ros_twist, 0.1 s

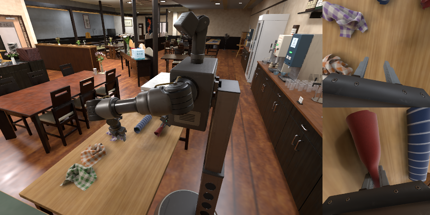R 352 -350 21, 49 -2 -87, 87 -2 50, 15. L 529 22 116, -1 -27 -96, -100 7 -1, 44. Base. Camera -57 804 841, 30 -84 -45, -94 -34 0

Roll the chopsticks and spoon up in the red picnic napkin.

right_twist: {linear: {x: -0.002, y: -0.001, z: -0.001}, angular: {x: 0.01, y: 0.19, z: 0.00}}
right_gripper: {position: 0.009}
left_twist: {linear: {x: 0.000, y: 0.000, z: 0.000}, angular: {x: 0.00, y: 0.00, z: 0.00}}
left_gripper: {position: 0.044}
cmd_vel: {linear: {x: 0.000, y: 0.000}, angular: {z: 0.00}}
